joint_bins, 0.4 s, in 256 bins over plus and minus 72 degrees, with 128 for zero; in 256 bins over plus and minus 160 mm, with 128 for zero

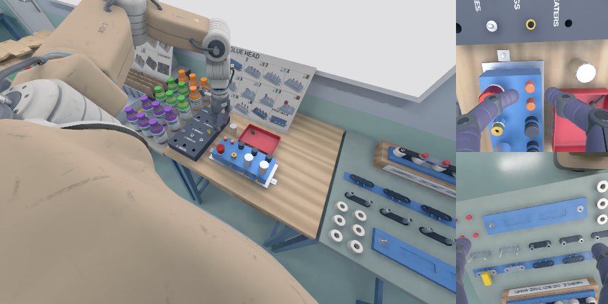R joints 133 3 137 75 52 52 102, 452 -432 275, 0 0 -100, 0 100 0, 126, tips 0 -74 146, 0 74 147. L joints 106 52 -121 99 -70 6 -31, 384 394 94, 1 0 -100, 97 23 1, 28, tips 0 22 147, 0 -22 147. Torso joints 603. Base. Head 44 55. Camera 69 51 571, 41 40 -82, 70 -72 0

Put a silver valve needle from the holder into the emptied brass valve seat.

128 128 128 128 128 128 128 255 128 128 128 128 128 128 133 148 126 142 123 122 121 56 128 128 128 128 128 128 128 128 128 128 128 128
